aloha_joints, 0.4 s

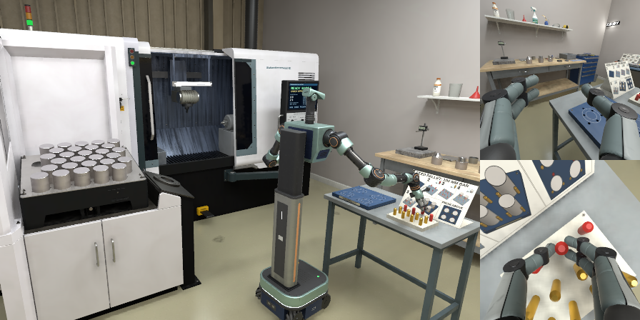R joints 8 49 74 35 -65 122, 513 -636 94, 33 -29 -90, -65 -76 0, 12, tips 0 -14 145, 12 15 146, -12 14 146. L joints -8 31 118 88 -27 36, 558 202 328, 80 -59 0, -59 -80 -1, 66, tips 0 42 145, 12 -41 147, -12 -41 147. Torso joints 810. Base. Camera -1686 -1492 926, 59 77 -25, 80 -60 2
[-0.132, 0.547, 2.056, 1.542, -0.467, 0.637, 0.52, 0.000, 0.042, 0.145, 0.012, -0.041, 0.147, -0.012, -0.041, 0.147, 0.145, 0.861, 1.296, 0.611, -1.141, 2.128, 0.09, 0.000, -0.014, 0.145, 0.012, 0.015, 0.146, -0.012, 0.014, 0.146, 0.810, 0.000, 0.000, 0.000]

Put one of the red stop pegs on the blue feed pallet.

[-0.130, 0.546, 2.052, 1.544, -0.469, 0.635, 0.53, 0.000, 0.043, 0.145, 0.012, -0.041, 0.146, -0.012, -0.041, 0.146, 0.218, 0.848, 1.492, 0.563, -1.380, 2.223, 0.00, 0.000, -0.006, 0.142, 0.012, 0.008, 0.144, -0.012, 0.008, 0.144, 0.810, 0.000, 0.000, 0.000]
